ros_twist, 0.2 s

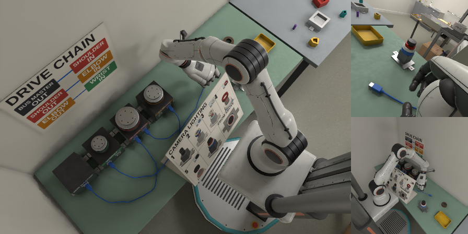R 493 -203 59, 2 -20 -98, -96 -26 3, 16, tips 25 40 155, 24 93 157, 9 62 105, -14 57 94, -30 55 84. Base. Camera 233 398 1245, 20 -27 -94, -82 -57 -1

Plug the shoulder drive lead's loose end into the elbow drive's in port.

twist: {linear: {x: 0.012, y: -0.201, z: -0.049}, angular: {x: -0.12, y: 0.12, z: -0.67}}
gripper: {position: 0.016}
thumb: {thumb_x: 0.000, thumb_y: 0.000, thumb_z: 0.000}
index: {index_x: 0.000, index_y: 0.000, index_z: 0.000}
middle: {middle_x: 0.000, middle_y: 0.000, middle_z: 0.000}
ring: {ring_x: 0.000, ring_y: 0.000, ring_z: 0.000}
little: {little_x: 0.000, little_y: 0.000, little_z: 0.000}
cmd_vel: {linear: {x: -0.001, y: 0.000}, angular: {z: 0.00}}
